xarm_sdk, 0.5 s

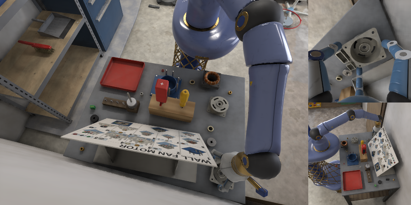R 660 186 35, 0 1 -100, 39 -92 -1, 99, tips 0 -56 147, 57 33 147, -45 25 146. Base. Camera 747 -28 688, -41 -15 -90, -24 97 -5
arm.set_servo_cartesian([660.4, 186.3, 34.6, -179.6, -0.2, 23.2])
arm.set_gripper_position(594)
arm.move_thumb(0.0, -56.2, 146.5)
arm.move_index(57.0, 32.5, 146.8)
arm.move_middle(-44.7, 24.9, 146.2)
base.move(0.0, 0.0, 0.0)

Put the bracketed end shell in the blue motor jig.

arm.set_servo_cartesian([660.5, 186.5, 44.4, -179.6, -0.2, 23.2])
arm.set_gripper_position(480)
arm.move_thumb(0.0, -50.1, 146.5)
arm.move_index(47.9, 27.3, 147.7)
arm.move_middle(-37.3, 21.4, 146.4)
